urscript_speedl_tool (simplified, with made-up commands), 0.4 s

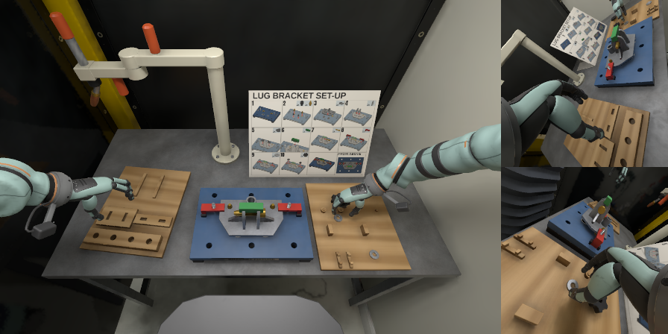R 280 634 326, -3 99 -17, -99 -1 13, 23, tips 13 15 104, 13 64 105, 6 37 62. L -316 477 264, 0 100 0, -64 0 -77, 60, tips 13 -3 104, 20 -75 105, 5 -75 105. Base. Head 0 50. Camera 689, 0 78 62, 100 0 0

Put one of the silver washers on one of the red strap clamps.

right: speedl(in_tool([-0.001, 0.001, 0.008, 0.00, 0.00, 0.00]), a=5)
right: rq_move(181)
right: set_thumb([0.000, 0.000, 0.000])
right: set_index([0.000, 0.000, 0.000])
right: set_middle([0.000, 0.000, 0.000])
left: speedl(in_tool([-0.001, 0.001, 0.000, 0.00, 0.00, 0.00]), a=5)
left: rq_move(66)
left: set_thumb([0.000, 0.000, 0.000])
left: set_index([0.000, 0.000, 0.000])
left: set_middle([0.000, 0.000, 0.000])
set_base([0.000, 0.000, 0.000])
set_head([0.00, 0.00])
